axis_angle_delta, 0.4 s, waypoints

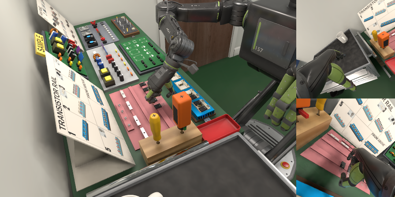R 516 -121 843, -1 0 -100, 100 -9 -1, 30, tips 16 16 107, 16 78 108, 6 43 74, -10 41 66, -22 39 60. L 458 288 1124, 0 0 -100, -100 0 0, 96, tips 15 12 123, 21 -106 124, 4 -106 125, -13 -107 122, -28 -104 102. Base. Camera 814 425 1431, -30 -67 -68, -87 49 -10

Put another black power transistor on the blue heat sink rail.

right position: 0.5 -0.3 -1.1; rotation: 0.42 -0.80 -0.43 0.3; gripper: 3.0; thumb: -0.1 0.0 0.1; middle: 0.0 0.0 0.0; ring: 0.0 0.0 0.0; little: 0.0 0.0 0.0
left position: 0.0 0.0 0.0
base: 0.0 0.0 0.0
